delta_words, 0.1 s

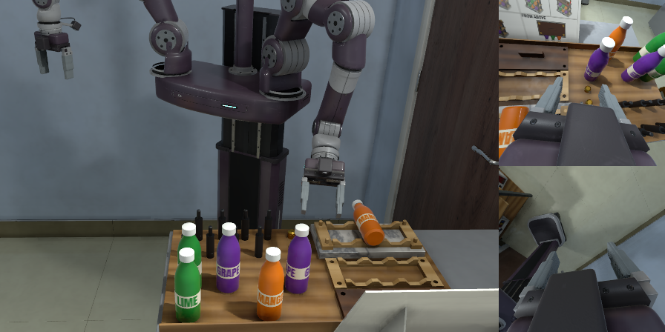R -585 435 1493, 0 100 0, -89 0 46, 94. L 191 595 984, -11 61 -79, -99 -1 13, 71. Base. Camera 752, 2 44 90, 100 -4 0

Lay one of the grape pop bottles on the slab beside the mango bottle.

R right 0 tipaway 0 L left 32 up 8 near 23 tipnear 2 cw 3 B500500500
